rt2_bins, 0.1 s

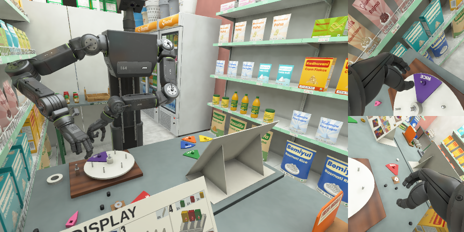R 440 -321 187, 0 0 -100, 82 57 0, 38, tips 13 14 104, 20 64 105, 6 65 105, -9 34 55, -18 33 50. L 249 -247 143, -1 -1 -100, 20 98 -2, 28, tips 12 -20 104, 20 -60 106, 5 -60 105, -8 -34 56, -18 -32 50. Base. Camera 1103 -332 540, -81 49 -32, 51 86 3

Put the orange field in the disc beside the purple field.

0 128 128 128 128 128 128 135 128 128 128 128 128 128 128 128 128 128 128 128 128 128 128 127 141 126 128 128 124 154 128 131 128 128 126 128 128 125 128 128 128 128 128 128 128 128 128 128
